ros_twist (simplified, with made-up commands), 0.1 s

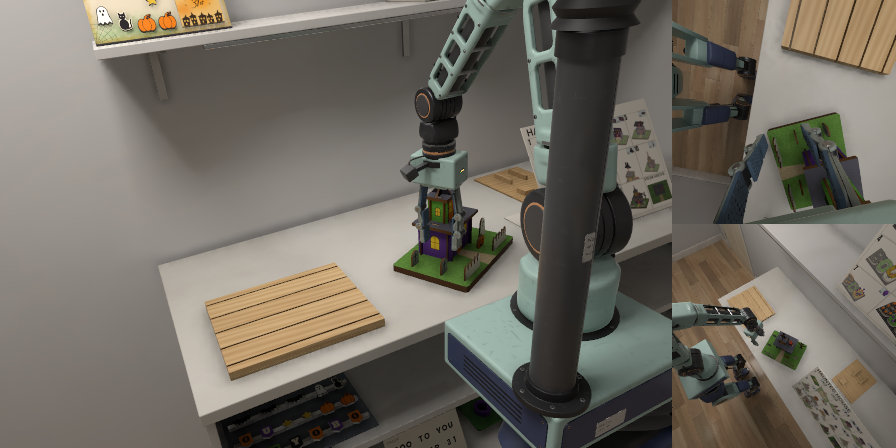R 370 -20 140, 0 -1 -100, 89 46 0, 60. Base. Camera -417 529 650, 83 -34 -44, -42 -90 -10

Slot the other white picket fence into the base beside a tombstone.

twist: {linear: {x: -0.006, y: 0.187, z: 0.018}, angular: {x: 0.00, y: 0.00, z: 0.00}}
gripper: {position: 0.060}
cmd_vel: {linear: {x: 0.000, y: 0.000}, angular: {z: 0.00}}
